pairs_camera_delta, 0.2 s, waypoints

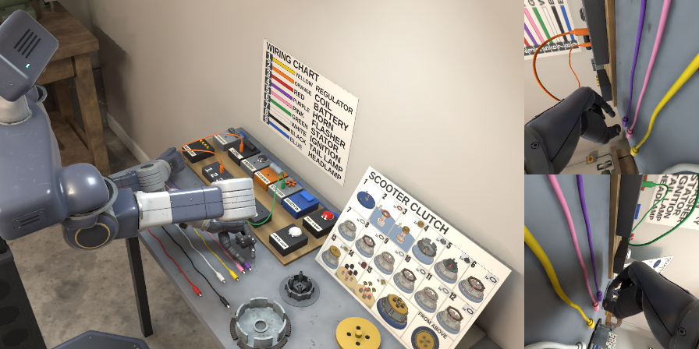R -41 220 1445, 48 86 -17, 82 -37 43, 8, tips 15 31 124, 15 63 126, 6 44 74, -10 41 66, -21 39 59. L -308 -28 1728, -47 -5 88, -83 38 -42, 7, tips 15 -31 124, 15 -63 125, 7 -43 75, -10 -41 66, -21 -39 59. Base. Camera 1114, 4 -77 -63

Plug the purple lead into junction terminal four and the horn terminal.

R: position x=-2 y=+1 z=+2 rotation rx=+0.5 ry=+0.2 rz=+0.3 grip=+1 thumb thumb_x=+0 thumb_y=+0 thumb_z=+0 index index_x=+0 index_y=+1 index_z=+0 middle middle_x=+0 middle_y=+0 middle_z=-1 ring ring_x=+0 ring_y=+0 ring_z=+0 little little_x=+1 little_y=+0 little_z=-1 | L: position x=+0 y=+2 z=+1 rotation rx=-0.3 ry=+0.4 rz=-0.3 grip=+1 thumb thumb_x=+0 thumb_y=+0 thumb_z=+0 index index_x=+0 index_y=-1 index_z=+0 middle middle_x=+0 middle_y=+0 middle_z=+0 little little_x=+0 little_y=+0 little_z=+0 | base forward=+0 left=-1 turn_left=+0.0
